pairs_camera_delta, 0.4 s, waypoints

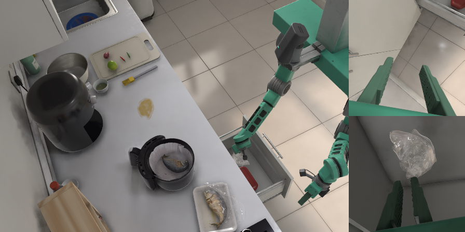R 427 225 2240, 16 35 92, -88 48 -3, 17. L 567 368 1529, -27 69 67, 72 -32 61, 50. Base. Camera 2280, -12 -56 -82

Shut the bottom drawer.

R: position x=-3 y=+1 z=-2 rotation rx=+0.0 ry=+0.2 rz=-0.1 | L: position x=+0 y=+0 z=+0 | base forward=+0 left=+0 turn_left=+0.0
